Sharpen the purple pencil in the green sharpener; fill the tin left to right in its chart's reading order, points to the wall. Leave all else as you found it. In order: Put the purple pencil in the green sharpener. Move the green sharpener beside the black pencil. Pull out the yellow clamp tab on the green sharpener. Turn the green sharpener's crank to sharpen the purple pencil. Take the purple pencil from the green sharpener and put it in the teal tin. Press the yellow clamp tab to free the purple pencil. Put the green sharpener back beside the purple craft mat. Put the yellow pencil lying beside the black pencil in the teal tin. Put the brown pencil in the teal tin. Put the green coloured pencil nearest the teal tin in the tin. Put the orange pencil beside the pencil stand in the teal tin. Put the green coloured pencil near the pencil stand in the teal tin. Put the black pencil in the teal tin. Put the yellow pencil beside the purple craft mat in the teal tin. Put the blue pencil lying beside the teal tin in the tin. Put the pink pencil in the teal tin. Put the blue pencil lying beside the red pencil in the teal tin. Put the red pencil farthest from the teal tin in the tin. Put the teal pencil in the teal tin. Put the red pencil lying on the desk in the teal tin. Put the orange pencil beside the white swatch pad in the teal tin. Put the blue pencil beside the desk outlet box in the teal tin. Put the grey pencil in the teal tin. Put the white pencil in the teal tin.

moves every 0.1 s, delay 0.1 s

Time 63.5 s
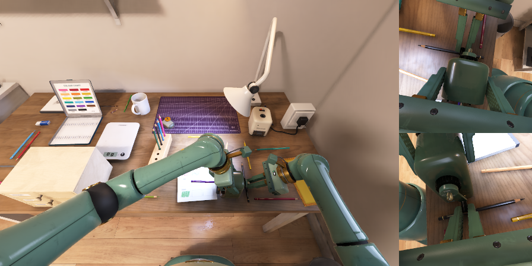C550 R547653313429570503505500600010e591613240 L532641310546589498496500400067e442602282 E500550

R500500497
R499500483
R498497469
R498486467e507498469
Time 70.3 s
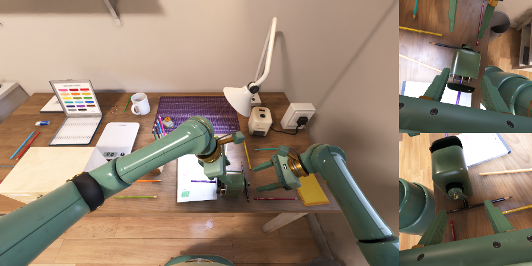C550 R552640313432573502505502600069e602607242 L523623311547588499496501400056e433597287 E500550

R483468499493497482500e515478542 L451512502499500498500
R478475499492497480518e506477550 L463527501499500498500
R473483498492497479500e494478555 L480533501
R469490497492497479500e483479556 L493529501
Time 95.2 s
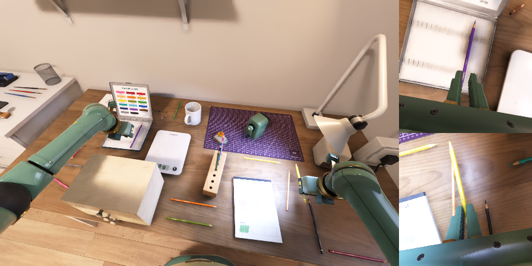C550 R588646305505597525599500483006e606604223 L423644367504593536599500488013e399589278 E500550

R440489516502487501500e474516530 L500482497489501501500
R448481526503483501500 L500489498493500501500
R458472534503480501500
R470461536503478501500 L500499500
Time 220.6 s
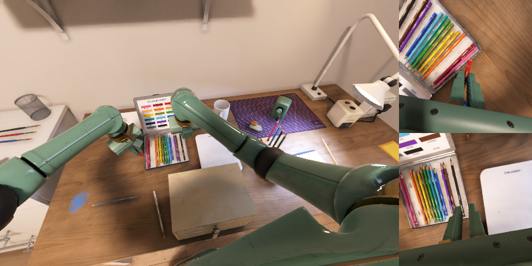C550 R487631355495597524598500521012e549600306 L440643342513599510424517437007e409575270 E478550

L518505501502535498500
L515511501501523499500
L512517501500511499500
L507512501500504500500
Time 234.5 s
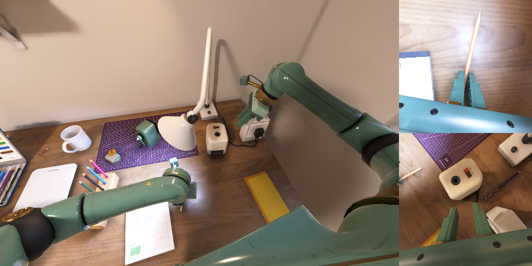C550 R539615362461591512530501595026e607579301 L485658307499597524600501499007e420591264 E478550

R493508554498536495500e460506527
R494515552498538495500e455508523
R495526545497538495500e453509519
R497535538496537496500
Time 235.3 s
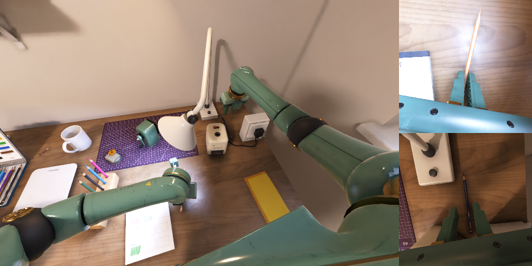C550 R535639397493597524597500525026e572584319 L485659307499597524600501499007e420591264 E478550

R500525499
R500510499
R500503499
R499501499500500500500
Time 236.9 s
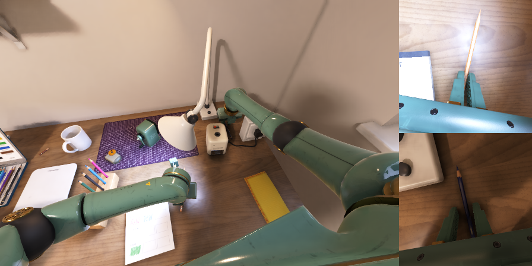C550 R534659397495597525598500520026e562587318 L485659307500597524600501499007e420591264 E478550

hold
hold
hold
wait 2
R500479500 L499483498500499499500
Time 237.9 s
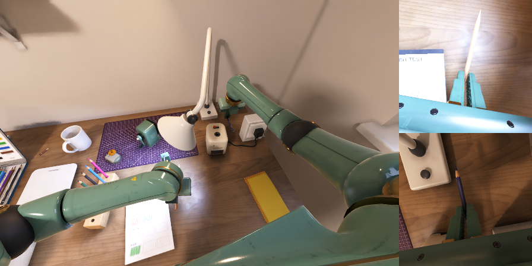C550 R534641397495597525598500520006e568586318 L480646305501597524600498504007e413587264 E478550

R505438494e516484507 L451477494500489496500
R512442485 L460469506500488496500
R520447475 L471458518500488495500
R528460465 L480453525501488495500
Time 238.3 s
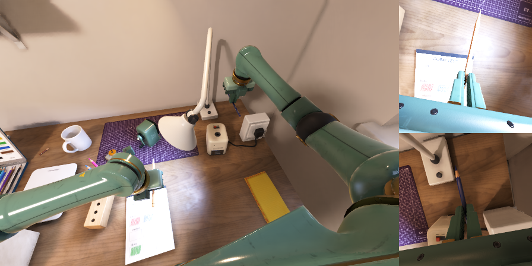C550 R538615392495597526598500520006e577581320 L462633305504597525598491520007e396579257 E478550

R533472458499499500500 L485452529501489496500
R534484456498494500500 L489451530501490496500
R533494456498488500500 L492451530501490496500
R532499457498479500500e547491465 L494456527501492497500
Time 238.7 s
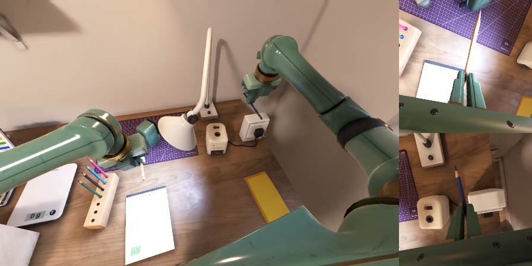C550 R551604374494597525597500526006e597577312 L455611318507596527592484535007e392567261 E478550

R531501458499472500500e542491462 L496464521501495499500
R530501458499467500500e539489459 L498480512501498499500
R529500457499463499500e531494458 L499493504
R527503456499461499500e520506459
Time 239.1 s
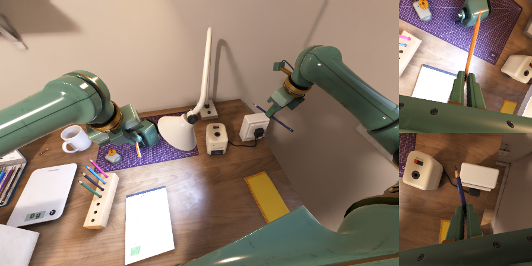C550 R565604356483597520576500564006e616573295 L454599326507596529589481541007e392557265 E478550

R526508458499461499500e510516461
R526515461499461499500e502522463
R525523463499461499500e497524465
R521533468499462499500e491527470
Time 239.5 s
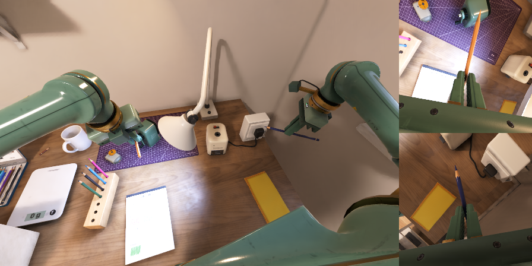C550 R577609338475597508528499596006e621580277 L454599326507595529589481541007e392557265 E478550

R517541475499464499500e484530475
R513546483500468499500e479530482
R508548489500472500500e479525488
R504546495500481500500
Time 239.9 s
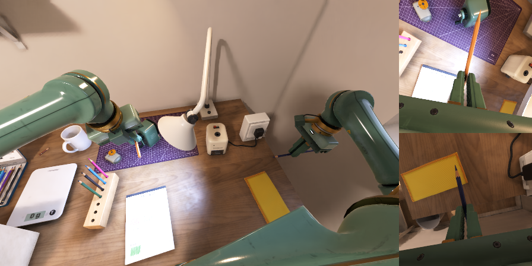C550 R584627328475597494477500597006e615593266 L454599326507595529589481541007e392557265 E478550

R501540498500490499500
R499524499501495499500
R499508499
hold
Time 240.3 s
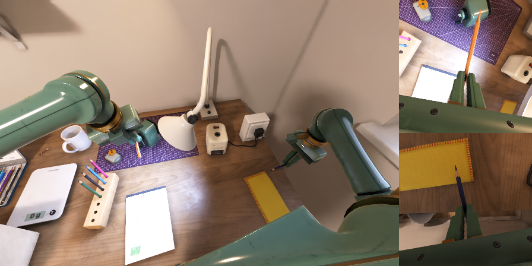C550 R584641328476597491463500593006e606602263 L454599326507595529589481541007e393557265 E478550

hold
hold
B500502500
B501507499
B501513498
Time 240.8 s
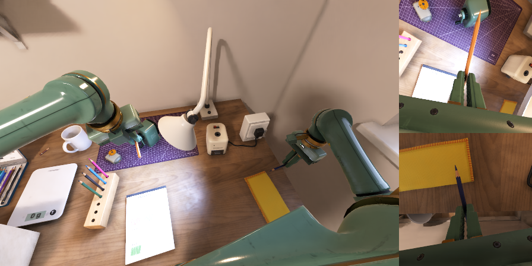C550 R584641328476597491463499593006e605602263 L454599326507596529589481541007e392557265 E478550

B501518498
B502523497
B503528497
B503533496
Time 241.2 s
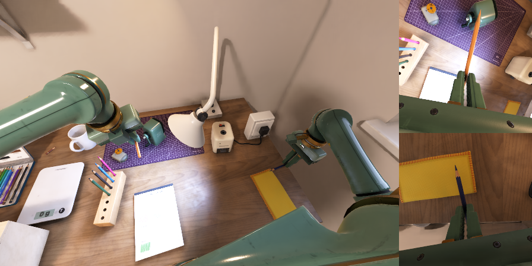C550 R584641328476597491463499593006e606602263 L454599326507595529589481541007e394557266 E478550

B503537495
B504541495
B504546495
B504550494
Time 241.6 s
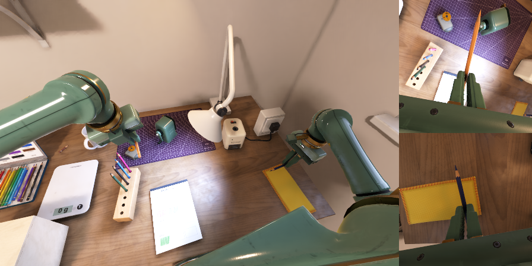C550 R584641328476597491463499593006e607602264 L454599326507595529589481541007e395557266 E478550

B505554493
B505556493
B505559493
B506563493
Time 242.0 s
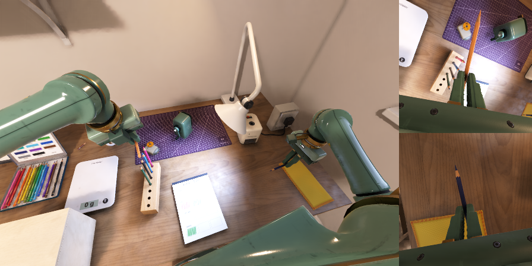C550 R584641328477597491463499593006e608602264 L454599326507595529589481541007e395557266 E478550

B506565492
B506566492
B506568492
B506569491
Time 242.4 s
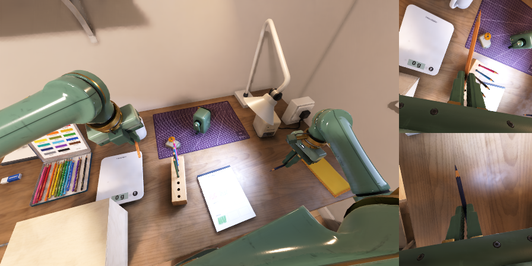C550 R584641328477597491463499593006e609602264 L454599326507595529589481541007e396557266 E478550

B507570491
B507570492
B506569492
B506569491
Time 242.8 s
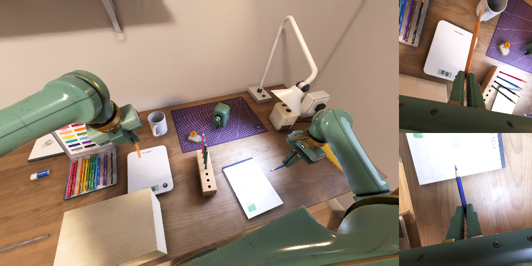C550 R584641328477597491463500593006e609602264 L454599326507595529589481541007e396557266 E478550

B506568492
B506567492
B506565492
B506564492
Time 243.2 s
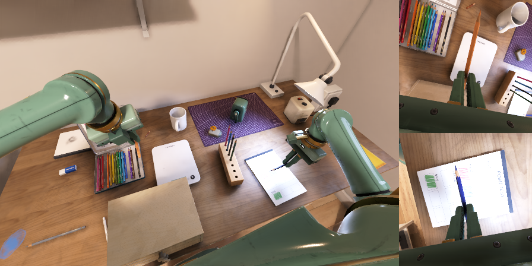C550 R584641328477597491463499593006e609602264 L454599326507595529589481541007e396557266 E478550

B506561493
B506558493
B505554493
B504552494
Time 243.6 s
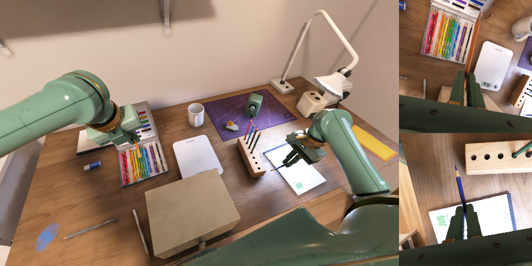C550 R584641328477597491463499593006e608602264 L454599326507595529589481541007e396557266 E478550

B504548495
B504543495
B504539495
B503535495
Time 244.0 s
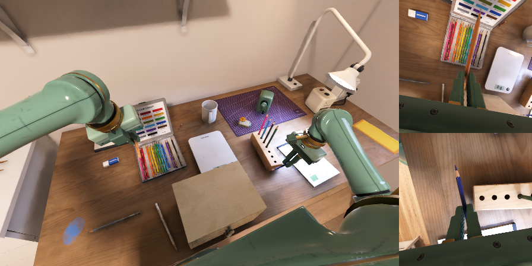C550 R584641328477597491463499593006e608602264 L454599326507595529589481541007e395557266 E478550

B502530496
B502525497
B502520498
B502515498
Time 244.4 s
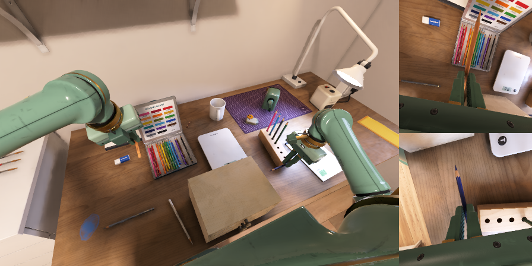C550 R584641328477597491463499593006e607602263 L454599326507595529589481541007e394557266 E478550

B501510499
hold
hold
hold
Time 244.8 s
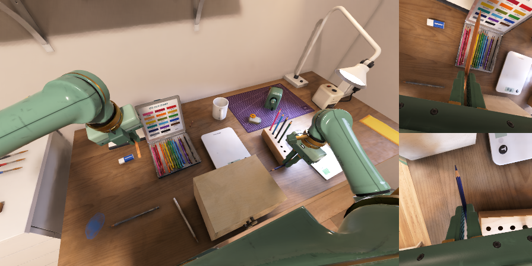C550 R584641328477597491463499593006e606602263 L454599326507595529589481541007e393557266 E478550

hold
hold
hold
hold
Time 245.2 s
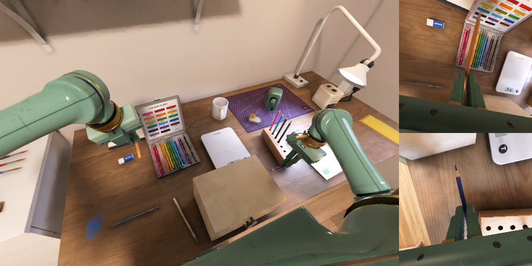C550 R584641328477597491463499593006e606602263 L454599326507595529589481541007e393557265 E478550

L503515505
L506531511
L508543516
L509549519
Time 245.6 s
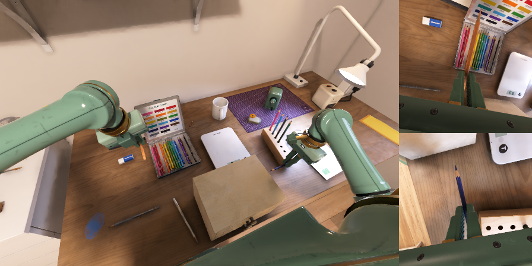C550 R584641328477597491463499593006e605602263 L456608329507596528589481541007e395561266 E478550

L510552519
L510552519
L509552518
L508550515501501500500
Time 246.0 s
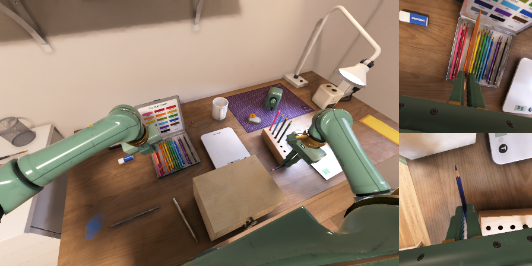C550 R584641328477597491463499593006e605602263 L460631338507596528589481541007e405574268 E478550

L505542511
L503532506
L502518502
L501506501
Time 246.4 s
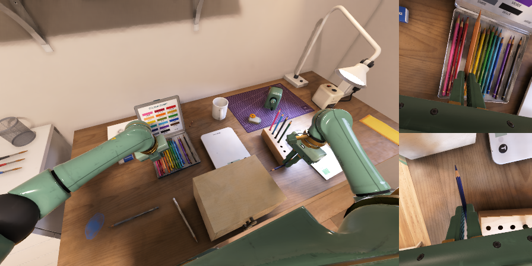C550 R584641328477597491463500593006e605602263 L462647342507596528590481540007e414582268 E478550

hold
hold
L500506500
L500513500
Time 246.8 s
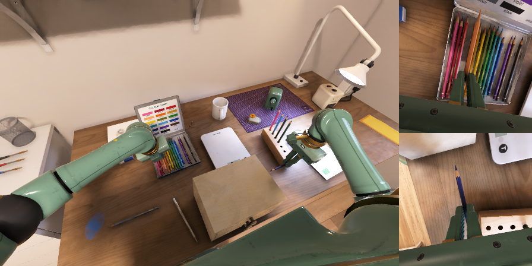C550 R584641328477597491463499593006e605602263 L462648342507596529590481540007e415583268 E478550

L500514500
L500512500
L500508500
L500504500501499500514
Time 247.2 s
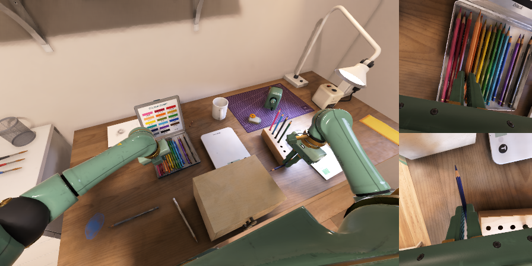C550 R584641328477597491463499593006e605602263 L462654342507596528590481540007e417585268 E478550

L500501500500499500506
L500500500500500500500
L500499500
hold
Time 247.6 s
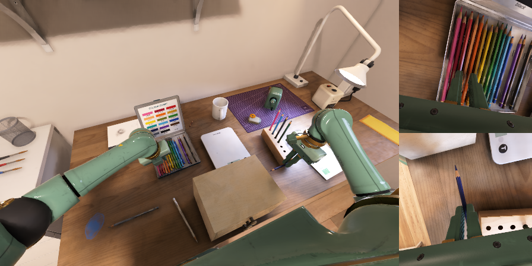C550 R584641328477597491463499593006e605602263 L462655343507595529589481540013e418586268 E478550

hold
R499481500500502500500 L499485498
R496462502500504500500 L498471493
R485455510500507500500e526470522 L492469481
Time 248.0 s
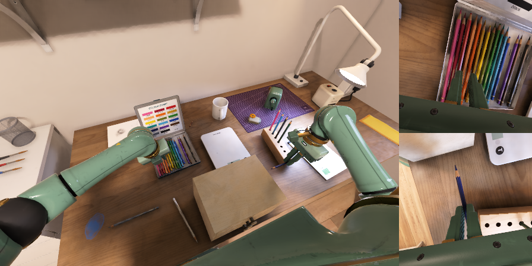C550 R584636328477597492465499594006e608600263 L462651342507595529589481540013e416585267 E478550

R472457521500512501500 L486476469
R462467531500515501500 L482486466
R457478537500517501500e493485548 L484494469
R455488539500520501500e480496546 L490499481
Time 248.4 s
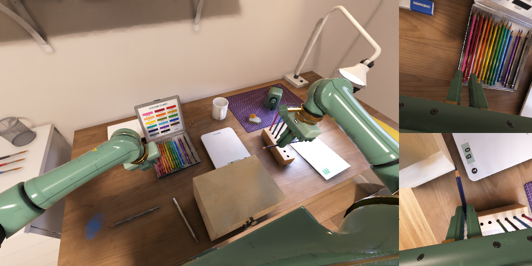C550 R571620338476597496483500599006e616587277 L456642330507595530589481540013e403583261 E478550

R453494539501521501500e471504542
R450498538501522501500e464509538
R446499535501523501500e459511535
R442499529501524501500e455510531
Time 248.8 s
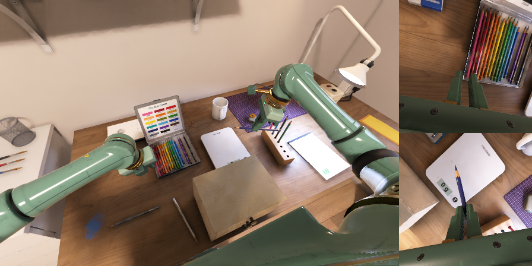C550 R550618355476597503515501599006e605587296 L454642326507595529589481540013e399583257 E478550

R440499522502524500500e453509526
R439498515502524500500e453507522
R439498509501524501500e453506519
R438499501501524501500e454505514
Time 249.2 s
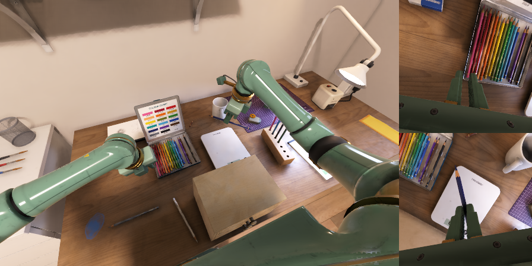C550 R524618364479597512549500587006e585591309 L454642326507595529589481540013e400583258 E478550

R438500494501523501500e453504510
R438503491501522501500e451504506
R440508490500521500500e449504502
R444519491500519500500
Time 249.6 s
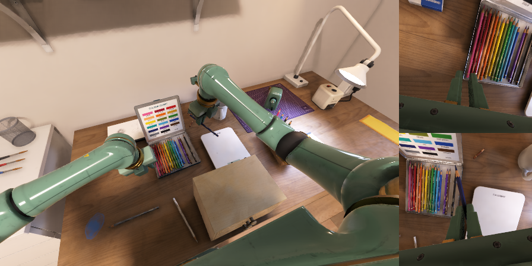C550 R497620362484597519575500566006e564592314 L454642326507595529589481540013e400583258 E478550

R451531492501517501500
R465543494501515501500
R479550496501512501500
R490546498501508501500
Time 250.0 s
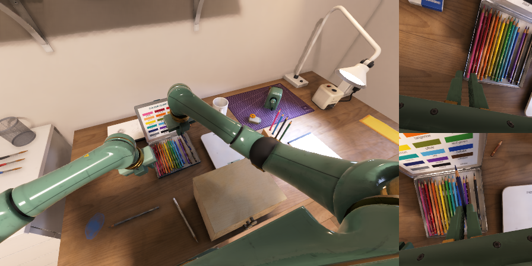C550 R480635360490597521589499545006e546595311 L454642326507595529589481540013e400583258 E478550

R496536499501504501500
R499521499
hold
hold
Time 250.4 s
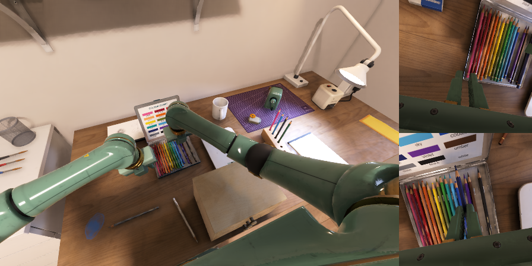C550 R478648360490597523592500540006e544598307 L454642326507595529589481540013e400583258 E478550

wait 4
R499500499
hold
hold
R500499500
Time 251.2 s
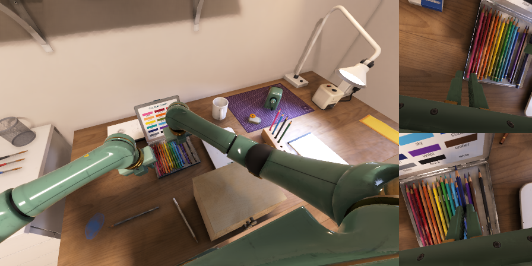C550 R477648359490597523592500540006e544598307 L454642326507595529589481540013e400583258 E478550

hold
R500503500
R500511500
R500516499
R500515500
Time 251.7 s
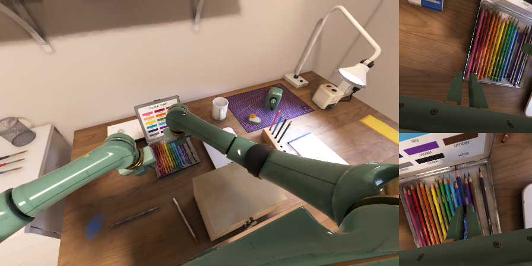C550 R477651360490597523592500540006e543598307 L454642326507595529589481540013e400583258 E478550

R500511500
R500506500
R500502500500500500515
R501500499500500500506
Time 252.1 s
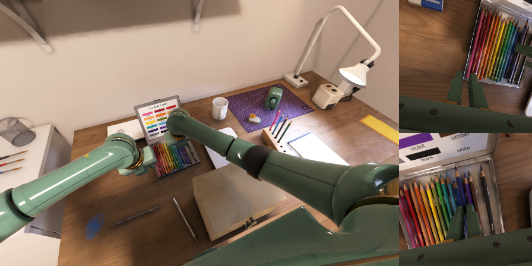C550 R477656360490597523592500540006e542598306 L454642326507595529589481540013e400583258 E478550

hold
hold
R500499500
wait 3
R500496499 L500496499
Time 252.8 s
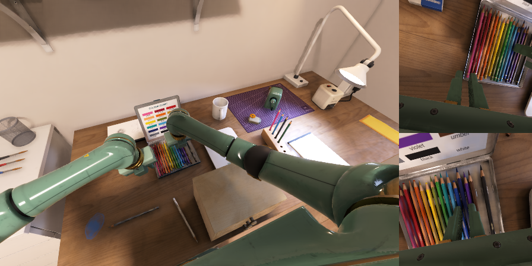C550 R477656360490597523592500540012e542598306 L454642326507595529589481540013e400583258 E478550

R499489499e495494493 L500488499e502493497
R500481500501500500500e491487487 L500480500e506488494
R500475499e490482486 L501475500e508485494
R501475499e490482487 L501475499e507485494
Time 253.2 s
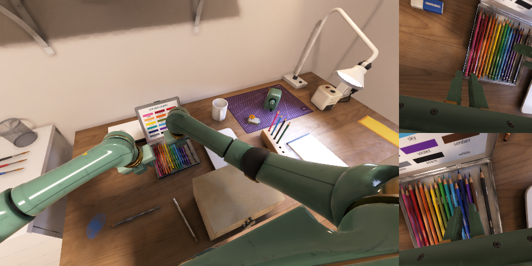C550 R477654361490597523592500540012e540599305 L454641328507595529589481540013e400584257 E478550

R500477500e489482487 L500477500e506485494
R500483499e488481487 L500483500e507487493
R500491499e489483488 L500490499e508492493
R500497499500501500500e492492492 Le506499495
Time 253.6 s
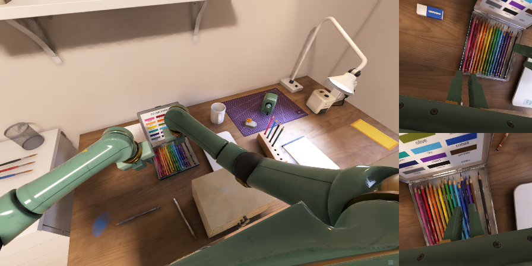C550 R476654363490597523592500540012e534600302 L453640330507595529589481540013e402586258 E478550

Re496500497 L500501500
R500500500500500500500
hold
hold
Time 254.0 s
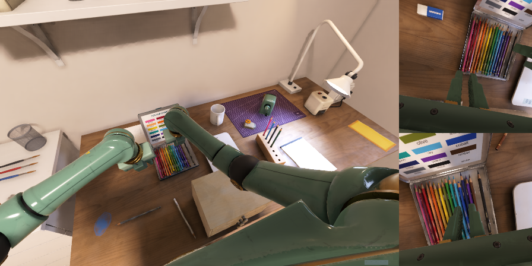C550 R475656364490597523592500540012e532601300 L452642331507595529589481540013e403589257 E478550

R497482492500497500500 L486489500
R493468483501493500500 L471480502
R486470468502485501500 L460474502
R481480455503477502514 L456472502
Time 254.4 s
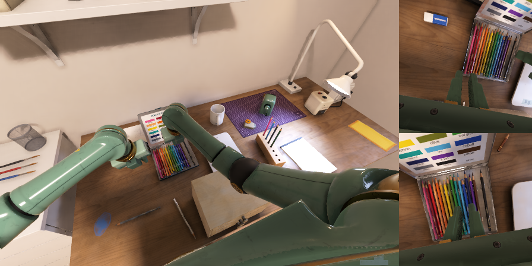C550 R474649360489597523590500544012e532602298 L446638331507595529589481540013e399586255 E478550

R479488449503471502500 L459472502
R478494447503467503500 L467477502
R477497446503464504500 L481486501
R477499445502463505500
